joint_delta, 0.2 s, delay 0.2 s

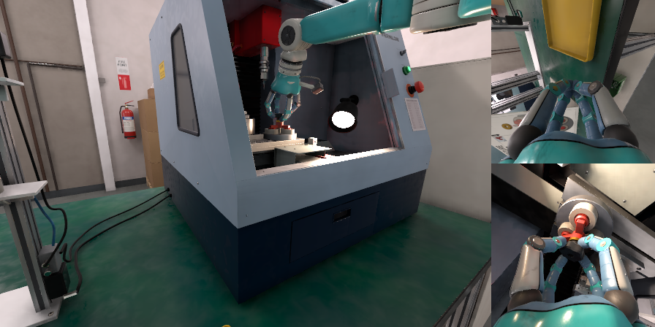R joints 91 66 -85 54 91 -69 -62, 649 -520 349, 41 -17 -90, 36 93 -1, 31, tips 0 -23 122, 19 0 123, 0 21 122, -23 0 122. L joints 80 1 -146 133 -163 112 39, 264 168 53, 79 -4 -61, -47 -69 -56, 0, tips 0 5 122, 5 0 124, 0 -5 124, -4 0 124. Torso joints 472. Base. Head -34 14. Camera 154 -53 366, 80 -55 -25, -57 -82 0

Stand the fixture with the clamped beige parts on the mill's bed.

R499498500499498500501502t500498500i502500500m500501500r498500500 L500500500499500500500500t500471474i459500455m500542454r541500455 E501500
